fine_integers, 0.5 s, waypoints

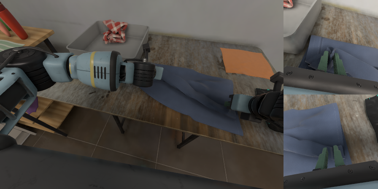R 480 -296 815, 54 -7 -84, -13 -99 0, 17. L 637 23 813, 80 -10 -59, -13 -99 0, 16. Base. Head 9 54. Camera 222 11 1176, 58 9 -81, 15 -99 0
48005,-29623,81533,29695,-1914,8808,1733,63717,2332,81325,27489,-1784,13955,1637,0,0,0,1513,9497

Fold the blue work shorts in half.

46918,-29657,81935,29955,-1934,8035,3982,62624,2824,81659,27532,-1775,13827,4029,11,0,0,1531,9492
